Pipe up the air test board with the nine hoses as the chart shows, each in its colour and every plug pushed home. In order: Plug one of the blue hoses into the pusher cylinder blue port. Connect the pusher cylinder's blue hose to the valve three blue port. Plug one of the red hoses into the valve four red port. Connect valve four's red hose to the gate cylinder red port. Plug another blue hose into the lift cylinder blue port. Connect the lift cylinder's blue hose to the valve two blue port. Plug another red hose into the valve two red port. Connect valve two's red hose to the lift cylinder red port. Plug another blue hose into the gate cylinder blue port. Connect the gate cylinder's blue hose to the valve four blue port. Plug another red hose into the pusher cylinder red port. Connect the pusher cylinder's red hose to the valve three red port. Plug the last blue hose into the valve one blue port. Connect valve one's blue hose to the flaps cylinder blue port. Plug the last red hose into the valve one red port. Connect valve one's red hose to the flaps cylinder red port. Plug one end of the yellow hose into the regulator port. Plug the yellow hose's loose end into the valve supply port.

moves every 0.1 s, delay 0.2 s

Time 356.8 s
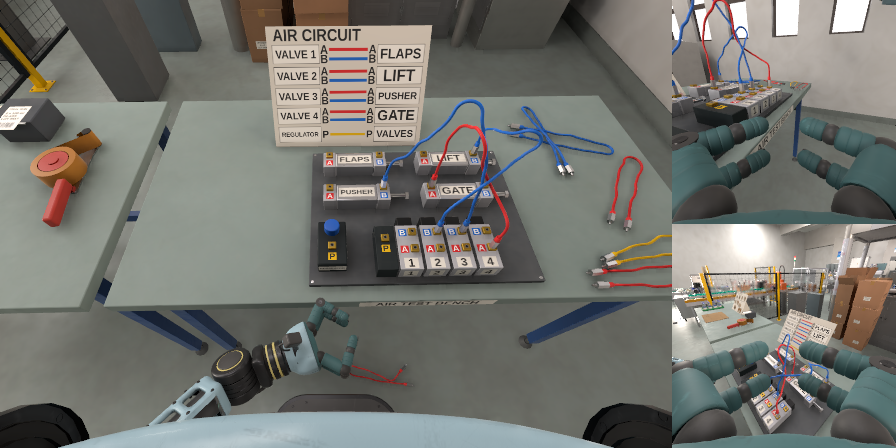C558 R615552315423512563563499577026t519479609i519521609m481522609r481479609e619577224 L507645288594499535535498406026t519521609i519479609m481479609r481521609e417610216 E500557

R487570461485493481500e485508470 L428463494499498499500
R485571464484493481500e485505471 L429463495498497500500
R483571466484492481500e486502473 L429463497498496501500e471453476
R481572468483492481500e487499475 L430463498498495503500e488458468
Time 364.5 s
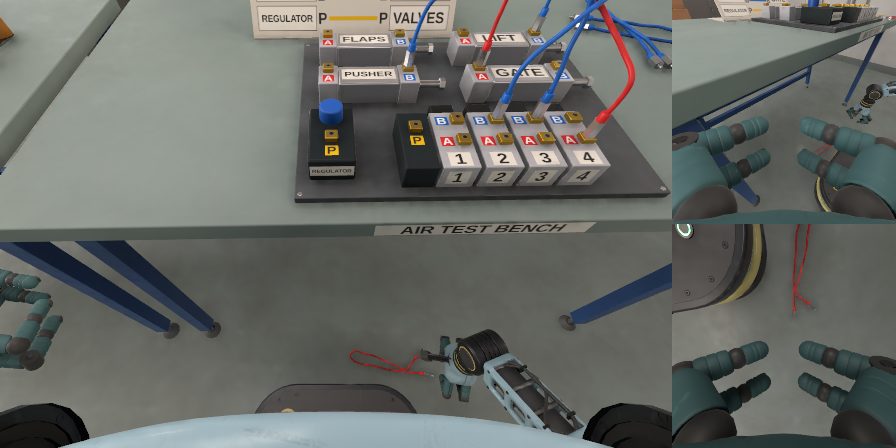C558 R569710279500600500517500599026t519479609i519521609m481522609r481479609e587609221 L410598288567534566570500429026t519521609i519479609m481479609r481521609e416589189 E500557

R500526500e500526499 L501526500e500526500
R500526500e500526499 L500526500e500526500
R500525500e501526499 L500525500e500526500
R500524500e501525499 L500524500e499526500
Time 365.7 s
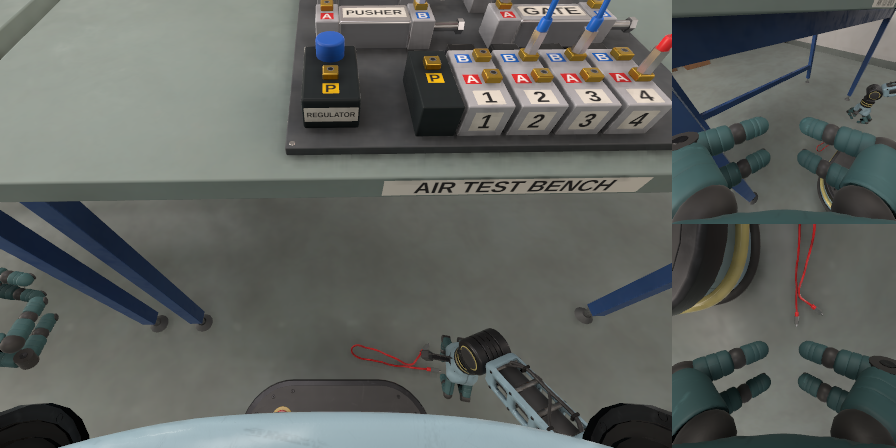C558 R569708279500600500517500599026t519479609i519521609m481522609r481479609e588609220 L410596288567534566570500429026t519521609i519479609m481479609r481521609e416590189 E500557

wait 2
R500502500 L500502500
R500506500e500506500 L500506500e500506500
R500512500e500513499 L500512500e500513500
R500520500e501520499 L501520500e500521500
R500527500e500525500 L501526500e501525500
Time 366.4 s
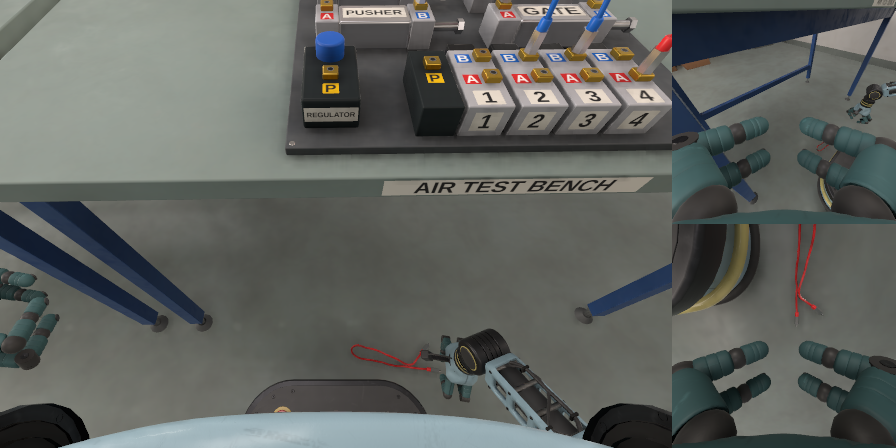C558 R569709279500600500517500599026t519479609i519521609m481522609r481479609e587609220 L410597288567534566570500429026t519521609i519479609m481479609r481521609e416590189 E500557

R500533500e498528502 L500532500e502528500
R500531500e498528502 L500531500e501527500
R500528500e499527501 L500529500e500527500
R501526500e500526500 L500526500e500526500
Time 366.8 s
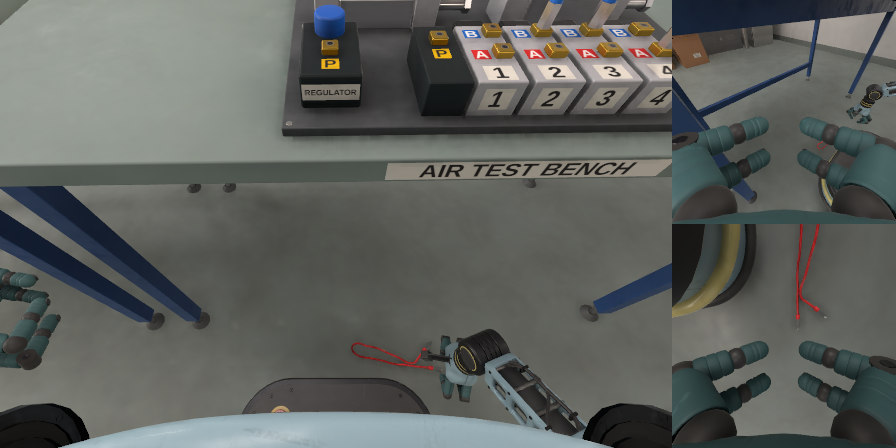C558 R569710279500600500517500599026t519479609i519521609m481522609r481479609e587610220 L410597288567534566570500429026t519521609i519479609m481479609r481521609e416590189 E500557

R501526500e500526500 L500526500e500526500
R500527500e500526500 L500526500e500526500
R500526500e500526500 L500526500e500526500
R500525500e500526499 L500525500e500526500
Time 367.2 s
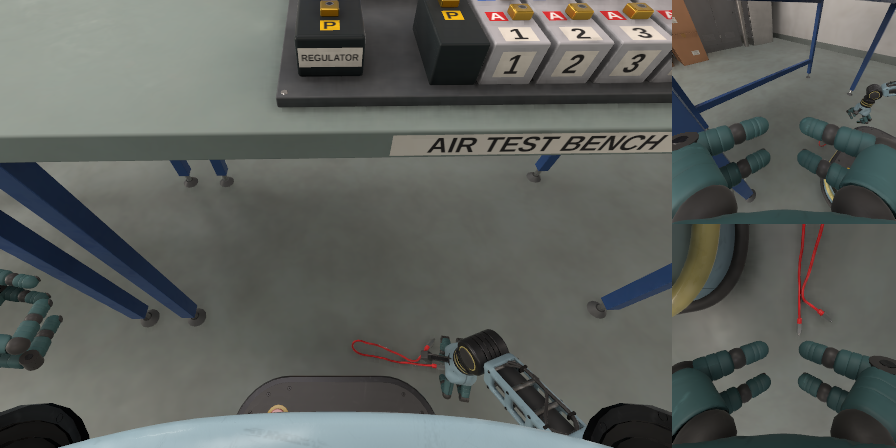C558 R569710279500600500517500599026t519479609i519521609m481522609r481479609e587610221 L410598288567534566570500429026t519521609i519479609m481479609r481521609e416590189 E500557

R500526500e500526499 L500525500e500526500
R500527500e500526500 L500526500e500526500
R500527500e500526500 L501526500e500526500
R500525500e501526499 L501526500e500526500
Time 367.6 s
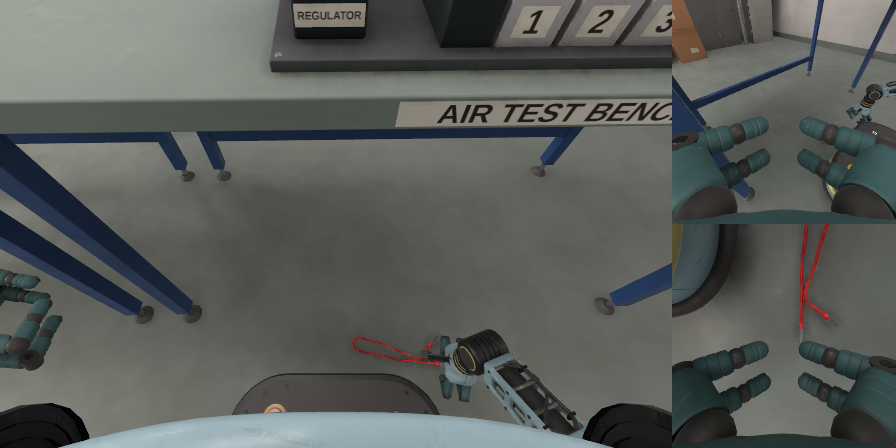C558 R569710279500600500517500599026t519479609i519521609m481522609r481479609e587610221 L410598288567534566571500429026t519521609i519479609m481479609r481521609e416590189 E500557

R500522500e502525498 L500522500e499526500
R500516500e503521497 L500516500e498522500
R500509500
hold
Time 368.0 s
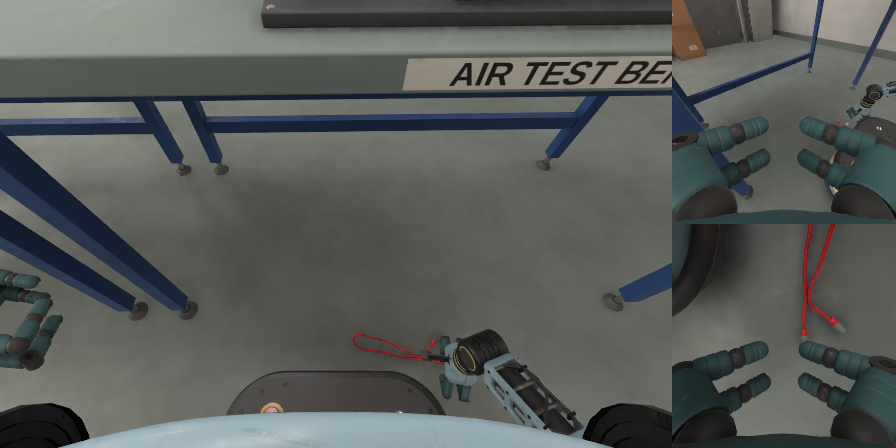C558 R569710279500600500517500599026t519479609i519521609m481522609r481479609e587610220 L410598288567534566571500429026t519521609i519479609m481479609r481521609e416590189 E500557

hold
L500501500
R500501500
hold
hold
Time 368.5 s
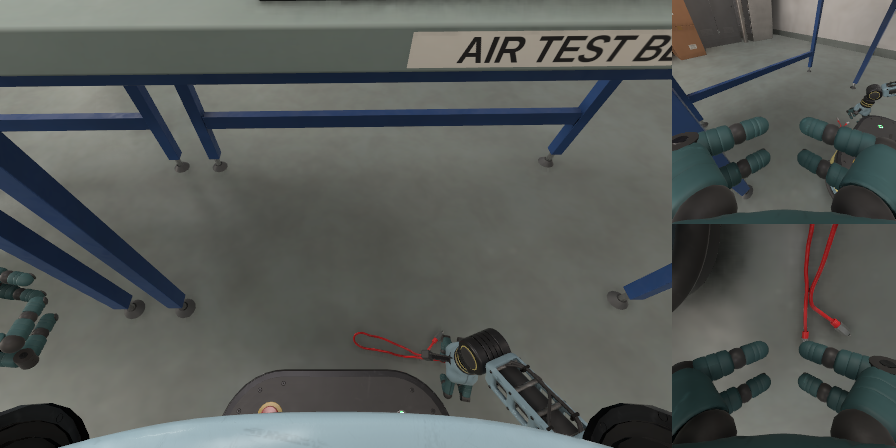C558 R569709279500600500517500599026t519479609i519521609m481522609r481479609e587609220 L410596288567534566571500429026t519521609i519479609m481479609r481521609e416590189 E500557

R499510506
R498519512500499500500
R497526517
R498528518501498500500
R498528518
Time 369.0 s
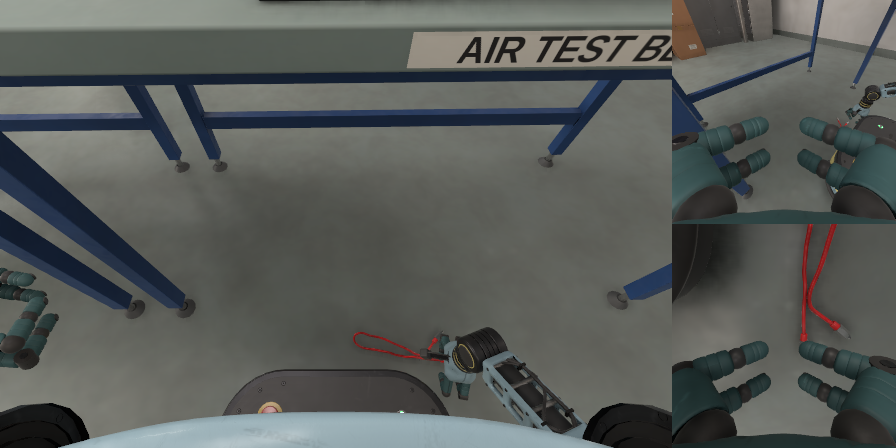C558 R569712281500600500517500599026t519479609i519521609m481522609r481479609e586611222 L410596288567534566570500429026t519521609i519479609m481479609r481521609e416590189 E500557

R497526517501498500500
R498518513
hold
hold
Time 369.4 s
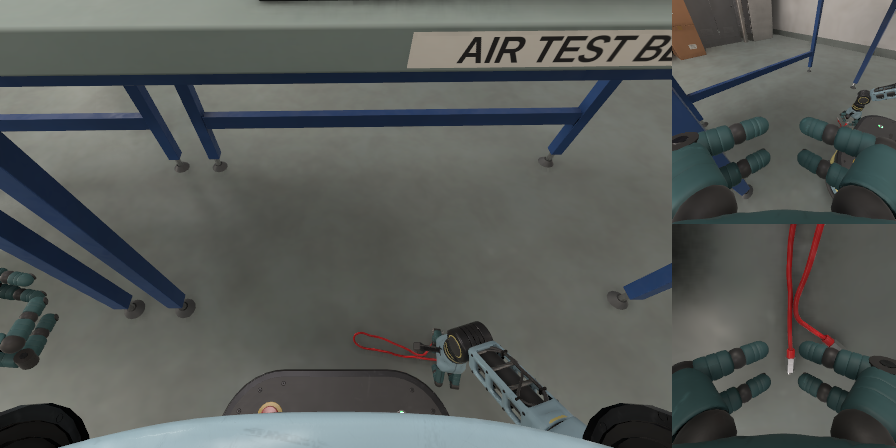C558 R568721287500600500515500599026t519479609i519521609m481522609r481479609e580614232 L410596288567534566571500429026t519521609i519479609m481479609r481521609e416590189 E500557

hold
hold
R505509499500502500500
R509518498500504501500
R509521498
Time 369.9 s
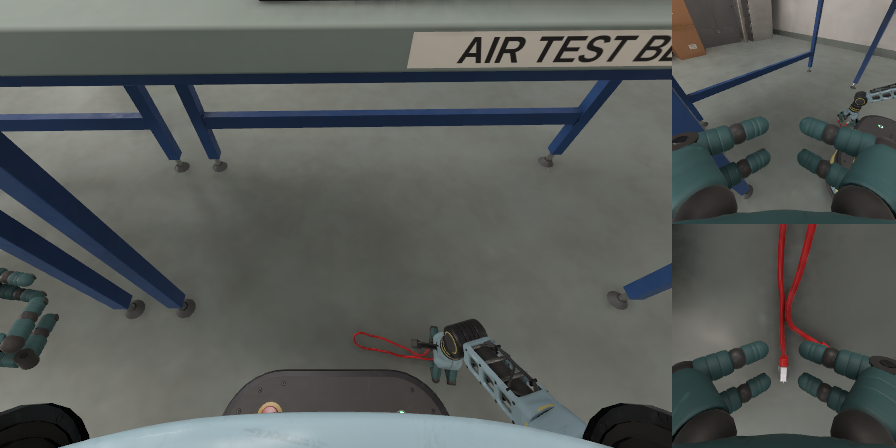C558 R568723289500600500514500599026t519479609i519521609m481522609r481479609e579615235 L410596288567534566570500429026t519521609i519479609m481479609r481521609e416590189 E500557

R507519499
R503515499
R501511499
R497507501
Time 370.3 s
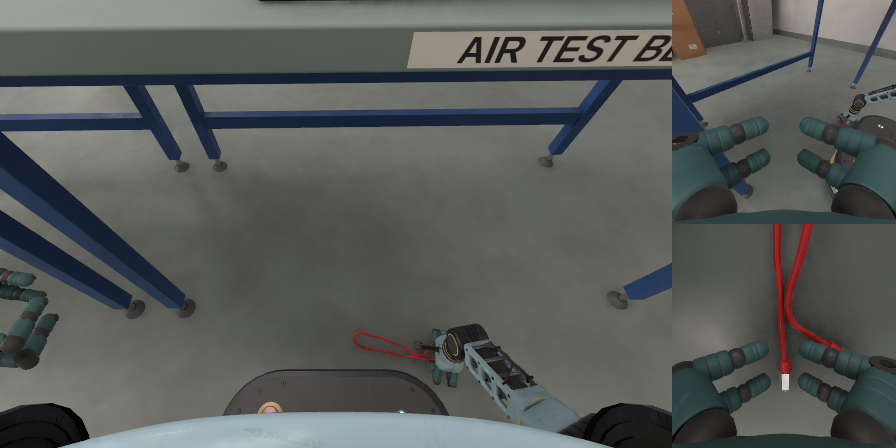C558 R570730288499600500517500598026t519479609i519521609m481522609r481479609e576616240 L410596288567534566571500429026t519521609i519479609m481479609r481521609e416590189 E500557

R495504502
R493502504
R492502504
R494503503
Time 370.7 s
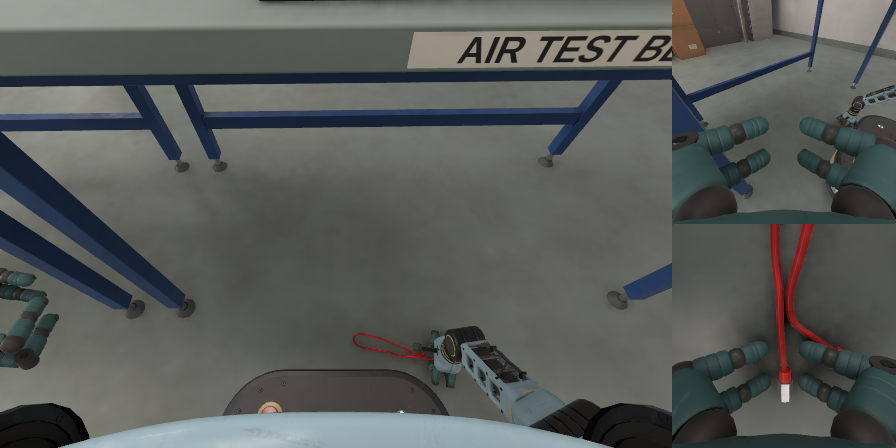C558 R570733288499600500517500598026t519479609i519521609m481521609r481479609e574616243 L410596288567534566570500429026t519521609i519479609m481479609r481521609e416590189 E500557

R496505501
Rm500500501r500500501
Ri500501501
Rt500499501
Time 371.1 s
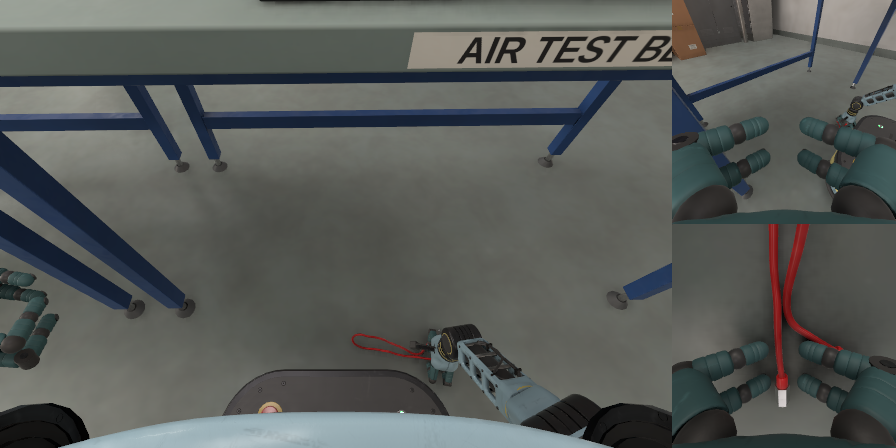C558 R569733289500600500517500598025t519479608i519520608m481521608r481479608e573616245 L410596288567534566570500429026t519521609i519479609m481479609r481521609e416590189 E500557

hold
Rm500501502r500500502
Rt500499502
R497504500500500500500
R497502499i500502502
hold
R497503499m500501502r500499502
R498504499
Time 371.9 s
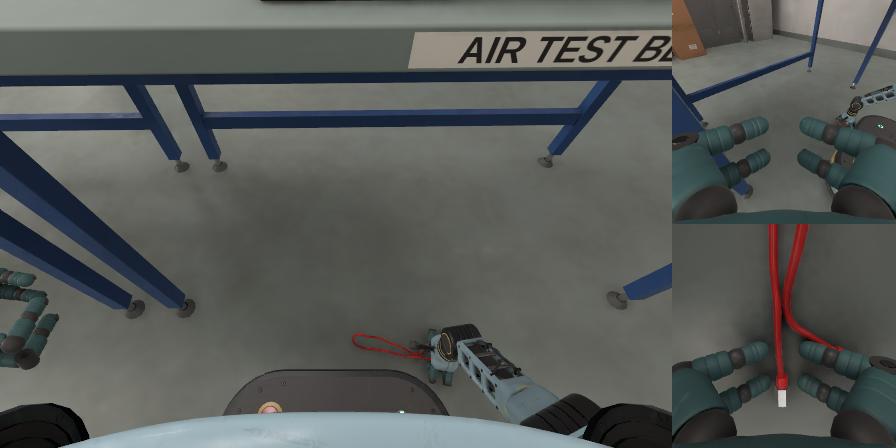C557 R569733289500600500517500599025t519479609i519521609m481521609r481479609e573616245 L410596288567534566570500429026t519521609i519479609m481479609r481521609e416590190 E500557

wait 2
Rm500502502
hold
Rt500498502
R497505499t500504501i500496501m500496501r500504501
Rt500505500m500495500r500505500
R497506499i500495500
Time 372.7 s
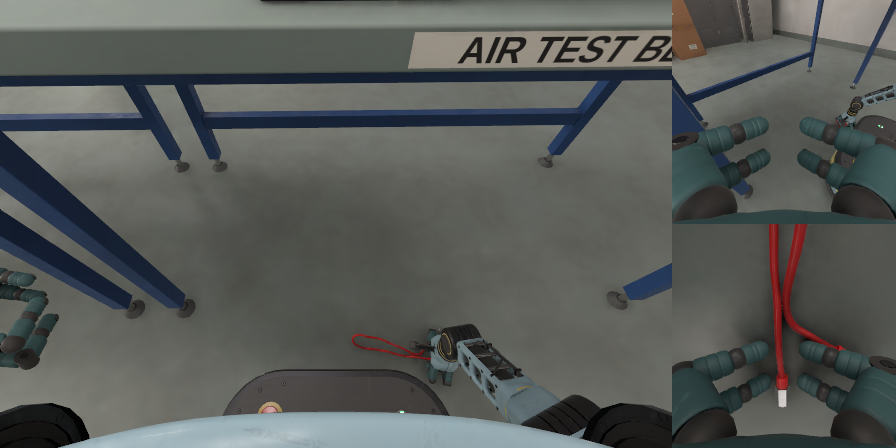C557 R569733289500600500517500599025t519479609i519521609m481521609r481480609e573616244 L410596288567534566570500429026t519521609i519479609m481479609r481521609e416590190 E500557

Rt500505500i500495500m500495500r500505500
Rt500505500i500495500m500495500r500505500
hold
Rt500504501i500496501m500496501r500504501
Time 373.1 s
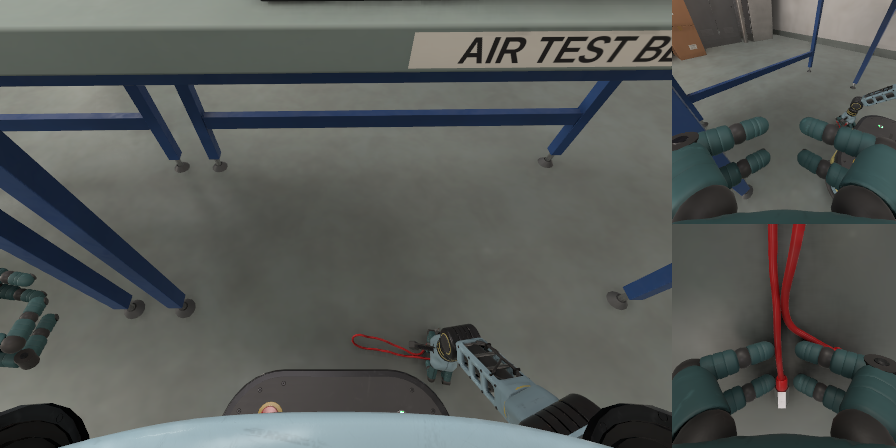C557 R568733290500600501517499598016t519485608i519517609m481516608r481484608e573616245 L410596288567534566570500429026t519521609i519479609m481479609r481521609e416590190 E500557

Rt500504501i500496501m500496501r500504501
Rt500504501i500496501m500496501r500504501
Rt500504501i500496501m500501501r500499501
Rt500504501i500496501
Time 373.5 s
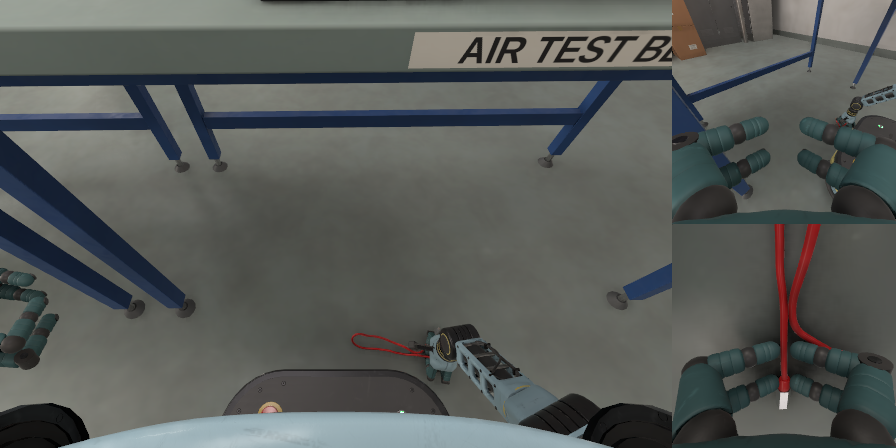C557 R568733289500600501517499598007t519490608i519513608m481513608r481488608e573616245 L410596288567534566570500429026t519521609i519479609m481479609r481521609e416590190 E500557

Rt500504501i500496501
Rt500503501i500496501
Rt500502499i500497499m500497499r500503499
Rt500505496i500492494m500491495r500509495
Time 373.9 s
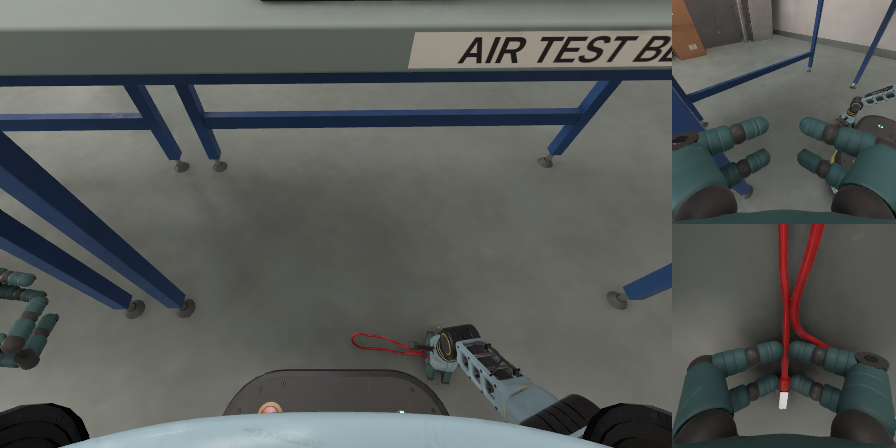C557 R568733289499600501517499599004t519492609i519511609m481513609r481487608e573616245 L410596288567534566570500429026t519521609i519479609m481479609r481521609e416590190 E500557

Rt500508493i500487490m500487491r500513491
Rt500509494i500487490m500487491r500513491
hold
Rt500508495r500511492
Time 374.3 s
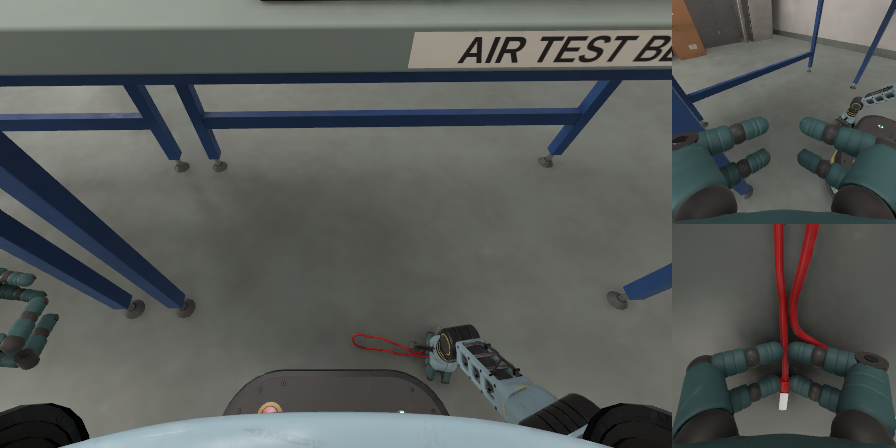C557 R568733289499600501517500599002t519492607i519510607m481512607r481490607e573616245 L410596288567534566570500429026t519521609i519479609m481479609r481521609e416590190 E500557

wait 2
R500499500
R500493500
R498484500501499502500
R496474500503497505500
